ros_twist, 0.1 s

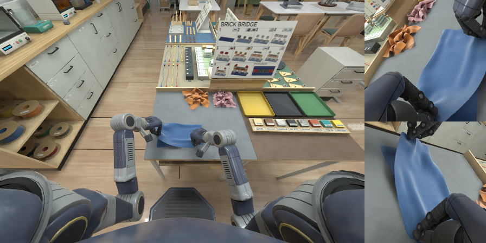R 400 -76 17, 0 0 -100, 75 66 0, 0, tips 15 47 124, 25 45 124, 7 47 125, -10 41 57, -21 41 52. L 443 137 63, 0 0 -100, -75 66 0, 0, tips 14 -43 124, 26 -47 125, 6 -50 125, -10 -43 56, -22 -42 51. Base. Head 0 54. Camera 105 0 645, 58 0 -81, 0 -100 0

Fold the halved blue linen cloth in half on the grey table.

right_twist: {linear: {x: 0.006, y: 0.001, z: 0.008}, angular: {x: 0.00, y: 0.00, z: 0.00}}
right_gripper: {position: 0.000}
right_thumb: {thumb_x: 0.000, thumb_y: 0.000, thumb_z: 0.000}
right_index: {index_x: 0.000, index_y: 0.000, index_z: 0.000}
right_middle: {middle_x: 0.000, middle_y: 0.000, middle_z: 0.000}
right_ring: {ring_x: -0.009, ring_y: 0.011, ring_z: -0.009}
right_little: {little_x: 0.000, little_y: 0.000, little_z: 0.000}
left_twist: {linear: {x: 0.000, y: 0.000, z: 0.000}, angular: {x: 0.00, y: 0.00, z: 0.00}}
left_gripper: {position: 0.000}
left_thumb: {thumb_x: 0.000, thumb_y: 0.000, thumb_z: 0.000}
left_index: {index_x: 0.000, index_y: 0.000, index_z: 0.000}
left_middle: {middle_x: 0.000, middle_y: 0.000, middle_z: 0.000}
left_ring: {ring_x: 0.000, ring_y: 0.000, ring_z: 0.000}
left_little: {little_x: 0.000, little_y: 0.000, little_z: 0.000}
cmd_vel: {linear: {x: 0.000, y: 0.000}, angular: {z: 0.00}}
head: {pan: 0.00, tilt: 0.00}
